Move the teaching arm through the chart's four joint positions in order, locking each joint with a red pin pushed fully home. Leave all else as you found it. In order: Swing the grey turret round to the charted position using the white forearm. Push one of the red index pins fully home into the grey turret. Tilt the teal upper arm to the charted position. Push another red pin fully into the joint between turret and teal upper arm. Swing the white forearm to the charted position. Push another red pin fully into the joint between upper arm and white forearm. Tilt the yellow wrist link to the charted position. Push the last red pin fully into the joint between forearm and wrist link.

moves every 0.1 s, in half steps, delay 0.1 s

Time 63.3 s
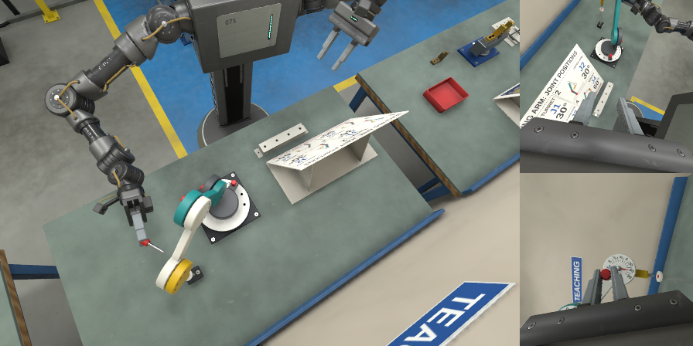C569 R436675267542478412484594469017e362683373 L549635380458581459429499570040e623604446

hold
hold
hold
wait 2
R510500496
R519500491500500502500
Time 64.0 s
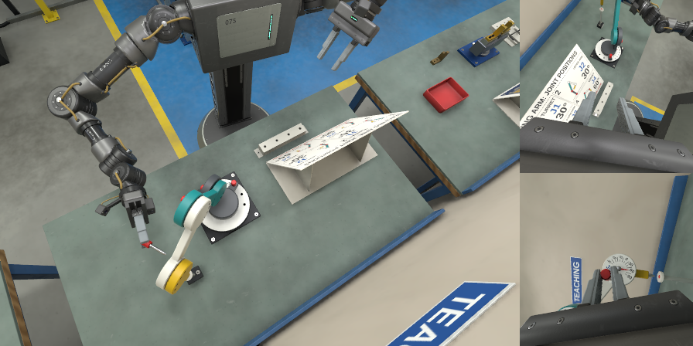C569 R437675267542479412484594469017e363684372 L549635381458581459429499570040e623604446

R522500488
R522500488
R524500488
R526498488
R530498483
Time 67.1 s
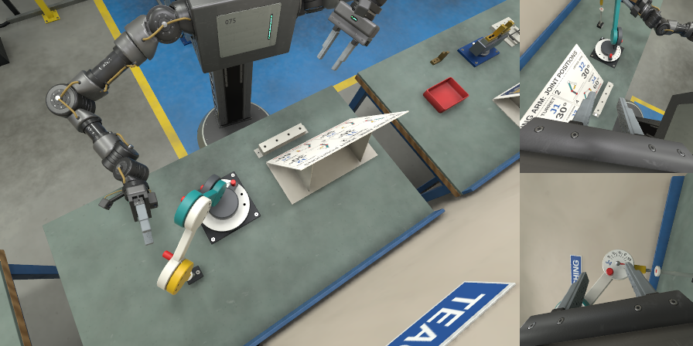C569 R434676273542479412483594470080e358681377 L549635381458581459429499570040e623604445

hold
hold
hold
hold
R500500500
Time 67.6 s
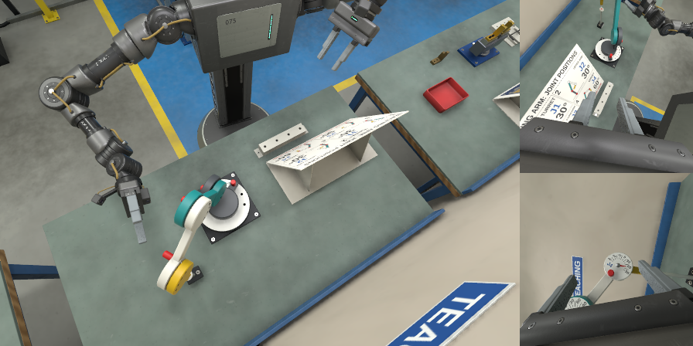C569 R432676274542479412483594470109e357680378 L549635381458581459429499570040e623604446

hold
hold
hold
hold
hold
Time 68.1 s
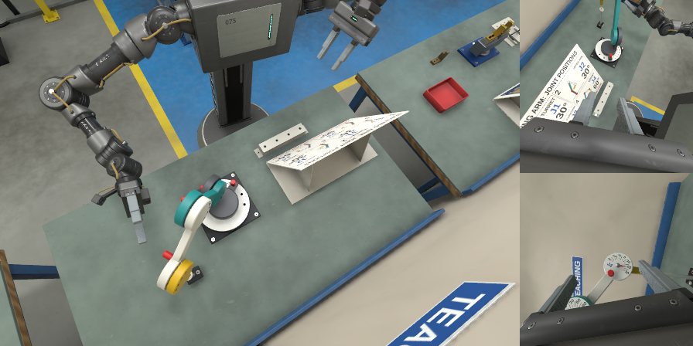C569 R432676274542479412483594470109e357680378 L549635381458581459429499570040e623604446

hold
hold
hold
hold
hold
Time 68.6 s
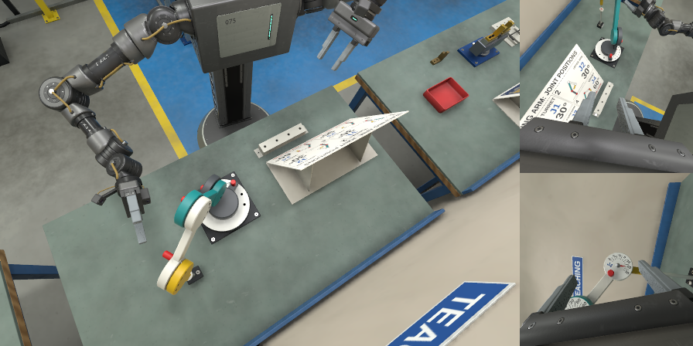C569 R432676274542479412483594470109e357680378 L549635381458581459429499570040e623604446

done
